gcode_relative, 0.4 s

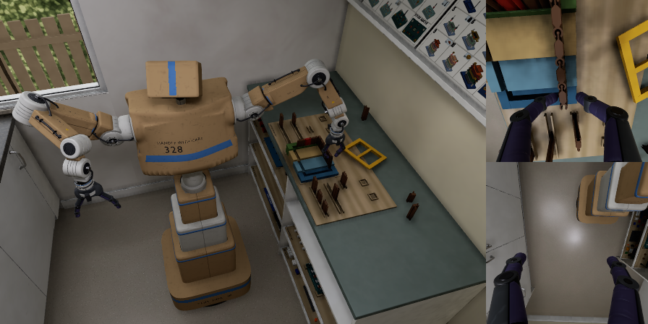R 255 -380 269, 0 0 -100, 0 100 0, 126, tips 0 -74 146, 0 74 147. L 86 679 102, -1 3 -100, 4 100 3, 28, tips 0 22 145, 0 -22 146. Base. Camera 1193 -68 1390, -67 18 -72, 27 96 -1

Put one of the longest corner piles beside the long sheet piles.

T2 G91 G1 X-0.1 Y-0.1 Z13.4 A0.0 B0.0 C0.0 S27.5
